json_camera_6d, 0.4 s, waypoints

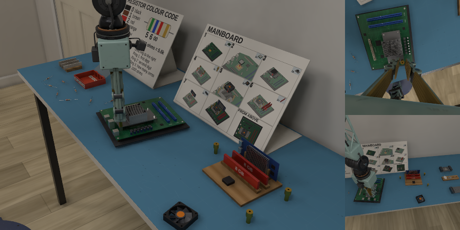R -159 -9 1081, 0 86 51, 15 51 -85, 22. Camera 632, 0 -86 -51
{"arm": {"position": [-0.159, -0.009, 1.081], "rotation": [0.989, -0.072, 0.128, 0.147, 0.508, -0.849], "gripper": 0.022}}

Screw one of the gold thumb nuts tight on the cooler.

{"arm": {"position": [-0.159, -0.009, 1.081], "rotation": [0.870, -0.247, 0.426, 0.492, 0.446, -0.747], "gripper": 0.022}}
